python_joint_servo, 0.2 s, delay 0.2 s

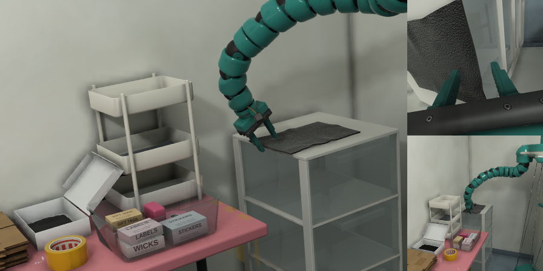R joints 65 31 -28 -10 -23 -24 47, 530 -535 128, -34 -36 -87, 60 62 -50, 52. Torso joints 823. Camera 213 1314 679, 26 -93 -26, -96 -24 -10
arm.servo_j([1.140, 0.543, -0.497, -0.177, -0.403, -0.411, 0.816])
arm.gripper.move(0.052)
torso.move(0.823)

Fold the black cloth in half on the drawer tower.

arm.servo_j([1.115, 0.523, -0.467, -0.172, -0.469, -0.406, 0.827])
